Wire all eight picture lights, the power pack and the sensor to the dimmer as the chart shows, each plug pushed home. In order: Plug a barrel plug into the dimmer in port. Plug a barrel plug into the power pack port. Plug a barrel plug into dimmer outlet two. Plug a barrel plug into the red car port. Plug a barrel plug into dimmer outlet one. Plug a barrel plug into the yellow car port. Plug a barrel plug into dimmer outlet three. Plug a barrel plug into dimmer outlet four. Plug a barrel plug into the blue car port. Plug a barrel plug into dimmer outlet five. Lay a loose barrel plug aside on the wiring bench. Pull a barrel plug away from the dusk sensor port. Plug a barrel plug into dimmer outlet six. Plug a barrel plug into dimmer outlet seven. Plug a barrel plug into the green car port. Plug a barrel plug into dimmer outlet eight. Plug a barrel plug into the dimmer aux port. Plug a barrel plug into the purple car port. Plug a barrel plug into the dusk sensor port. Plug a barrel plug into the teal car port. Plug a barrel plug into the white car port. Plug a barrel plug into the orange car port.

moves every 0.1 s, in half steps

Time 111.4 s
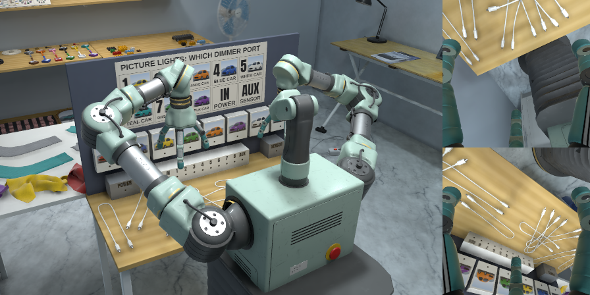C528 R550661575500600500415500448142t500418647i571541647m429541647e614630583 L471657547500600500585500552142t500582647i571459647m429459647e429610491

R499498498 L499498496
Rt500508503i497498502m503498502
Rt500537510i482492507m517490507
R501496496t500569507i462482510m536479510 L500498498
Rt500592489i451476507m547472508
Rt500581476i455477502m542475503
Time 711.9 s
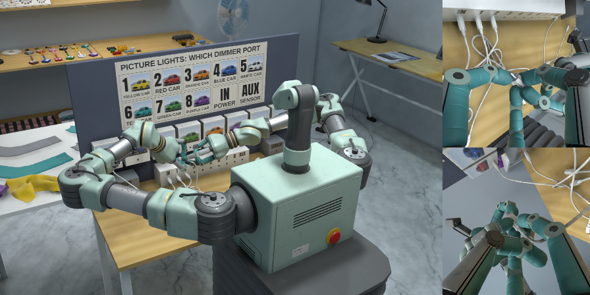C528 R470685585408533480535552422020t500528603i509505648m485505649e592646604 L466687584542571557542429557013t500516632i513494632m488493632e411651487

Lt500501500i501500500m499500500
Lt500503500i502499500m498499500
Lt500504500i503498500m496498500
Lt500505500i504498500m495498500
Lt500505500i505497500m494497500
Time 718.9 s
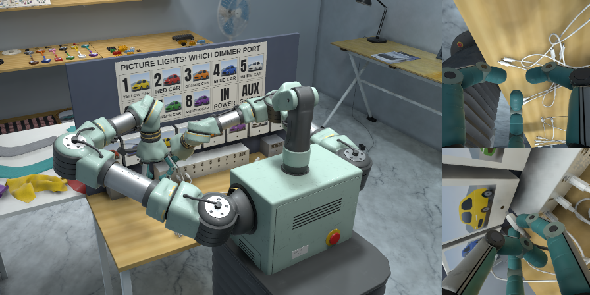C528 R453696608451567555517570430020t500528603i508504647m485505649e548639593 L448682542500600500434500575028t500522632i519489633m481489632e414625481

R497498505511506507500
R497500505511506507500
R499498504
hold
hold
hold
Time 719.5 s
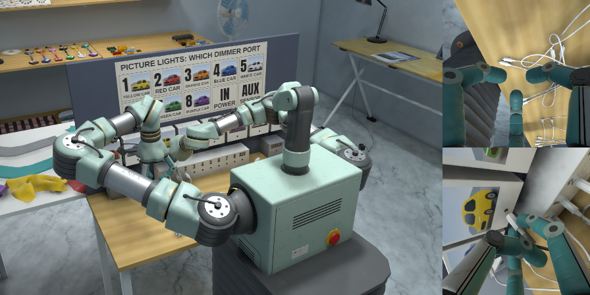C528 R452696609450563560513574434020t500528603i508504647m485505649e546640592 L448682542500600500434500575028t500522632i519489633m481489632e414625481

hold
hold
R502500500
R501502502
hold
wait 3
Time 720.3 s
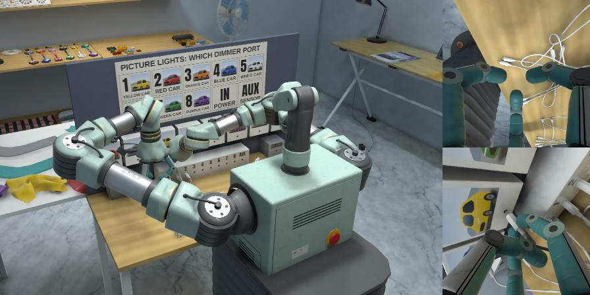C528 R451696610450563560513574434020t500528603i508504647m485505649e546640592 L448682542500600500434500575028t500522632i519489633m481489632e414625481

R502496500
R501496502
hold
R501498504
R501496506
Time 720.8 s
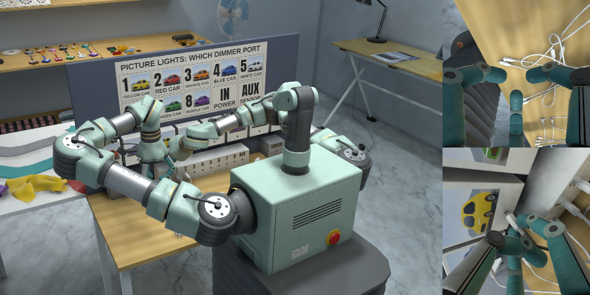C528 R451696611450563560513574434020t500528603i508504647m485505649e546641592 L448682542500600500434500575028t500522632i519489633m481489632e414625481

R499496506
R498496508
R498498508
R500498510
hold
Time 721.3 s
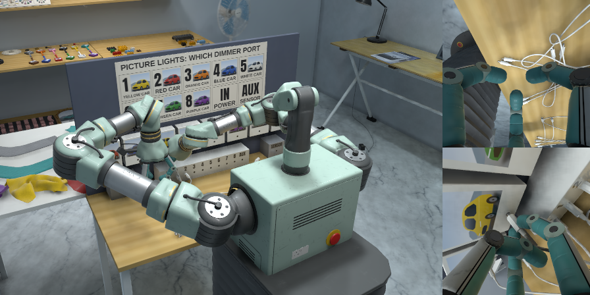C528 R450696611450563560514574434020t500528603i508505647m485506650e546641592 L448682542500600500434500575028t500522632i519489633m481489632e414625481

hold
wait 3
R502496509
hold
R504494509
R504494509
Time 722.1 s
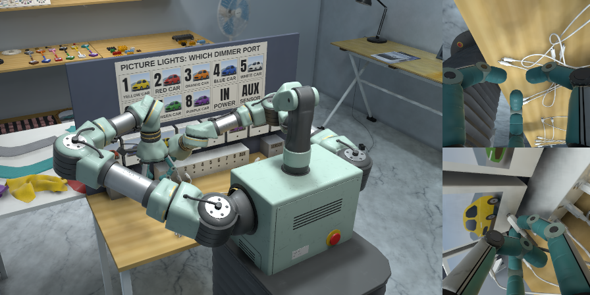C528 R451696612450563560514574434021t500528603i507506647m484507650e546641592 L448682542500600500434500575028t500522632i519489633m481489632e414625481

hold
R504494507
hold
hold
hold
Rt500499498i505503500m497505500
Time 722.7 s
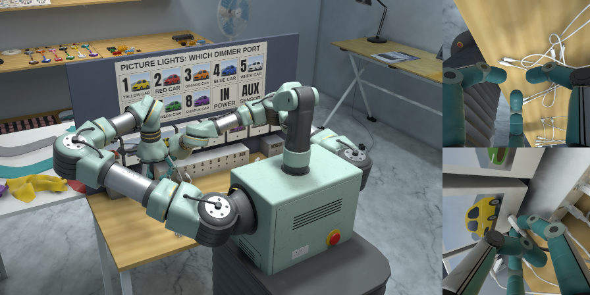C528 R451696612450563560514574434021t500528603i507506647m484507650e547641592 L448682542500600500434500575028t500522632i519489633m481489632e414625481

Rm497506500
Rt500499498m498507500
Ri505503499m497506499
Ri505503500m495503499
Rt500501500i505503500m498499498
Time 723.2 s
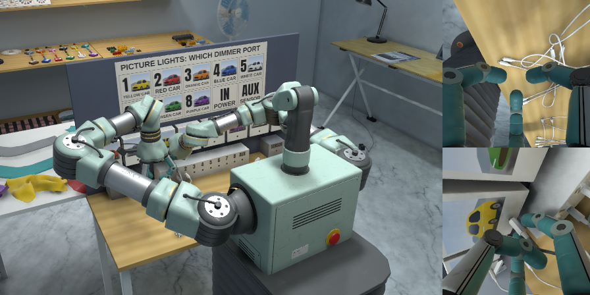C528 R451696613450563560513574434030t500527600i514509646m480515649e547641593 L448682542500600500434500575028t500522632i519489633m481489632e414625481

Rt500501501m501496498
Rt500501502i503500500m503496498
hold
hold
R504498491493496496500
R506500483483494492500
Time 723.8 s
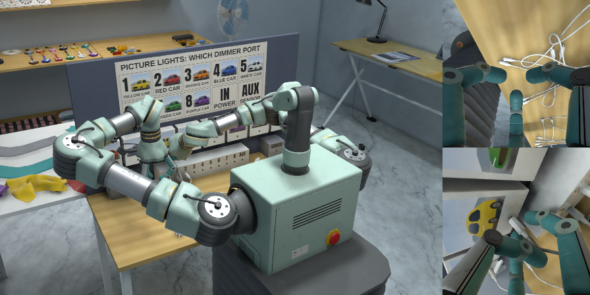C528 R451696613450564559514573433032t500529602i518510647m481511647e547641593 L448682542500600500434500575028t500522632i519489633m481489632e414625481

R507500479478492489500e502492500
R505500481478492489500
R503498486485494492500
hold
hold
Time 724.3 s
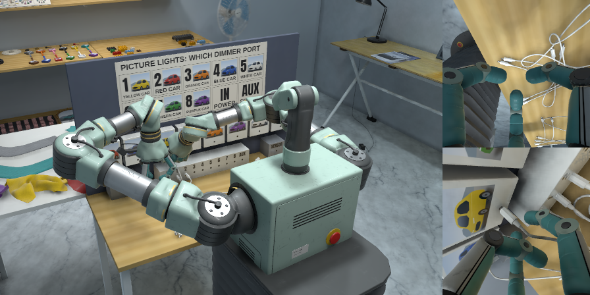C528 R451697609453574548522563425032t500529602i518510647m482511647e547639593 L448682542500600500434500575028t500522632i519489633m481489632e414625481

hold
hold
Ri491495500m508495500
Rm509494500
Ri490494500m509494500
Rm507496499
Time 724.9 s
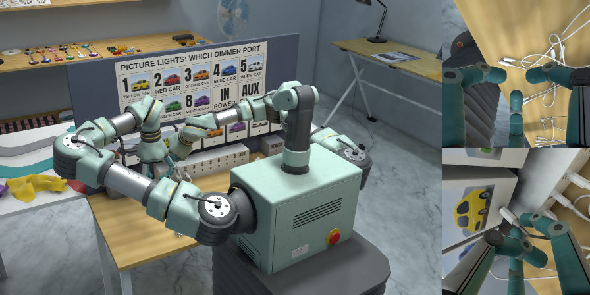C528 R451697609453574548522563425020t500529602i511506647m489506647e547639593 L448682542500600500434500575028t500522632i519489633m481489632e413625481

hold
Ri495498498m505497498
Ri493497497m508496498
Ri491496496m510495497
Rt500500499i490496495m512495496
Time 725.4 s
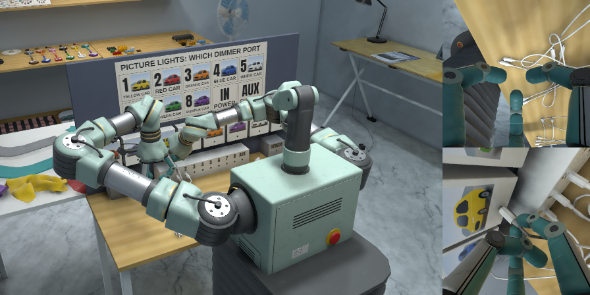C528 R451697609453574548522562425016t500528602i509504648m491504648e547639593 L448682542500600500434500575028t500522632i519489633m481489632e413625481

Ri488496494m513495494
R502496500500500500500i486496492m513496491
hold
hold
hold
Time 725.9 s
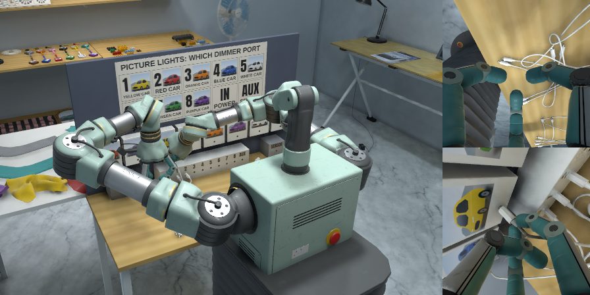C528 R451697608453574548523562425015t500528601i508503646m492503647e547639593 L448682542500600500434500575028t500522632i519489633m481489632e414625481

R501498504
R501498506
R500498508
R500496510i498502500m503502500
R499498512t500500499m505502500
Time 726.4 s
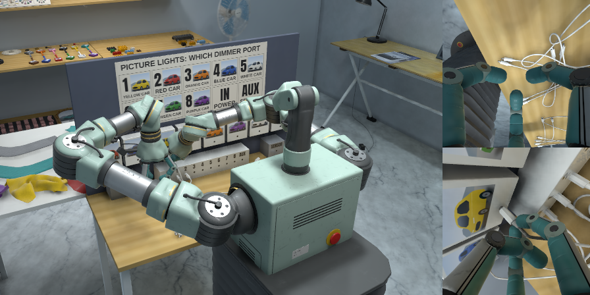C528 R451696609453574547523562425016t500528601i508505647m491505647e547639593 L448681542500600500434500575028t500522632i519489633m481489632e414625481

R497498514i496501500m506501500
Ri494498499m509497498
Rt500500501i491494497m510493495
Ri489490494m511489492
hold
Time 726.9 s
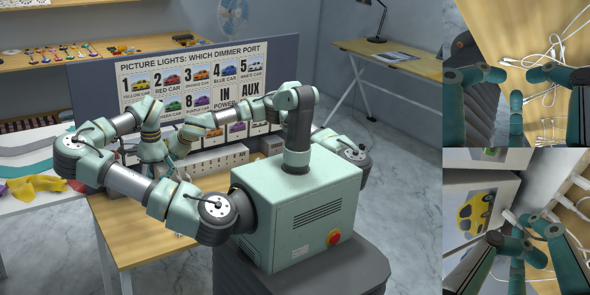C528 R451697610453574547523562425018t500528601i510506649m492507649e547640593 L448682542500600500434500575028t500522632i519489633m481489632e414625481

L502498500
Rt500500501i496498496m502498498
Ri494499495m502499498
Rt500500499i493499495m503499497
Ri491497494m505498496
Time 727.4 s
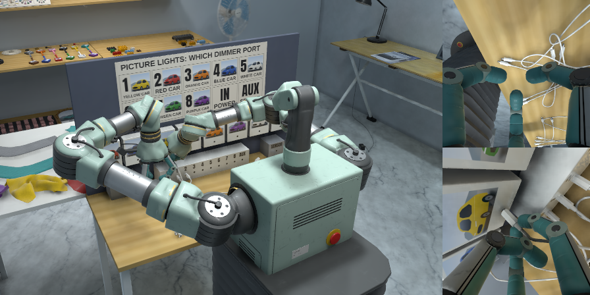C528 R450697610453574547523562425017t500528602i509506647m491505647e547640592 L448682542500600500434500575028t500522632i519489633m481489632e414625481

R501496506i489495494m507496496
R501496506i488493495m509495497
R499498506
R498498508
Rt500500502i499497500m504498499
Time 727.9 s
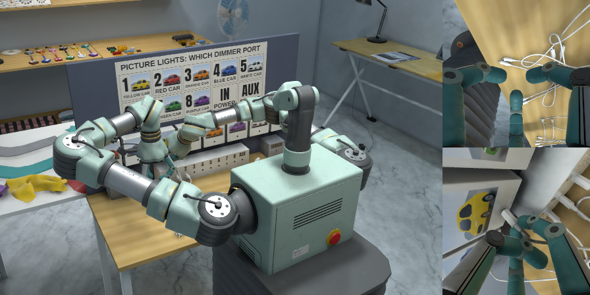C528 R450697610453575547523562425017t500528601i507506647m490505648e547640592 L448682542500600500434500575028t500522632i519489633m481489632e414625481

Ri499496499m506497498
Ri499494498m509495496
Ri497491496m511493494
Rt500500499i494489495m512491493
Rt500500498i490489493m511490492
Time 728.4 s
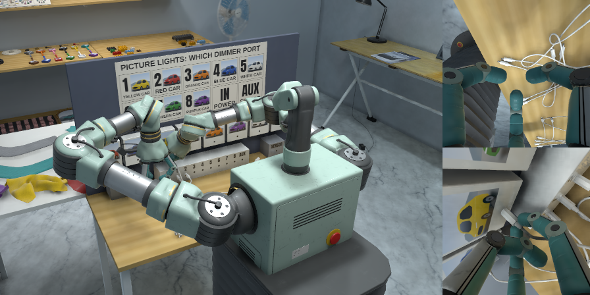C528 R450697611453575547523562425016t500528603i511504648m494504647e547640592 L448682542500600500434500575028t500522632i519489633m481489632e414625481

hold
hold
hold
R499494506
R496496507
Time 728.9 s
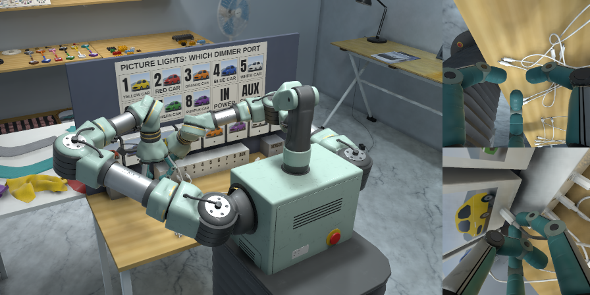C528 R450697610453575547523562425015t500528601i511502647m494502646e546640592 L448682542500600500434500575028t500522632i519489633m481489632e414625481

hold
R496496507
R498494508
hold
hold
R501496504
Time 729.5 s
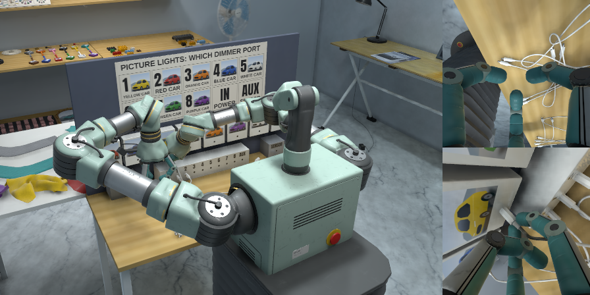C528 R449697610453575547523562425015t500528601i511502647m494501646e546640592 L448682542500600500434500575028t500522632i519489633m481489632e414625481

R502496500
R504496499
R505496497
R505496497
hold
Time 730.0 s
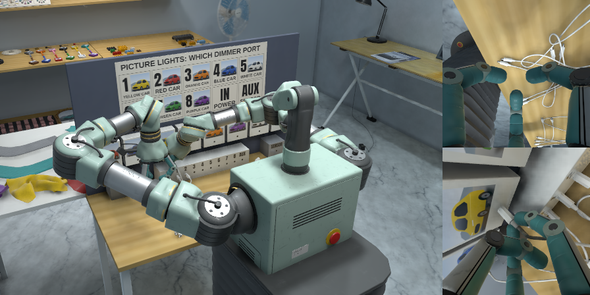C528 R450698610453574547523562425015t500528601i510499646m493499645e546640592 L448682542500600500434500575028t500522632i519489633m481489632e413625481

hold
Rt500500501i509506500m490506501
Ri509505499m491505500
Rt500500499i509505499
Rt500500499i509507500m490507500
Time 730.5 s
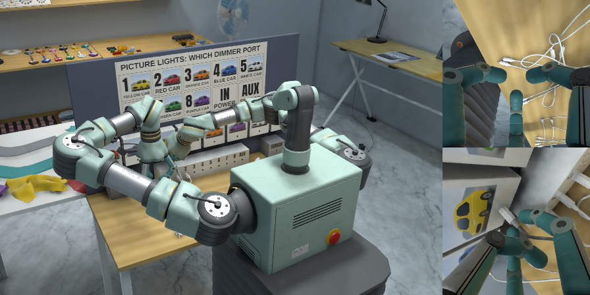C528 R450697610453574548522562425024t500528601i517503645m486503645e546640592 L448682542500600500434500575028t500522632i519489633m481489632e413625481

Ri503506501m494507502
Rt500500501i500505502m497506502
Ri497503501
Rt500500502
Rm501501500
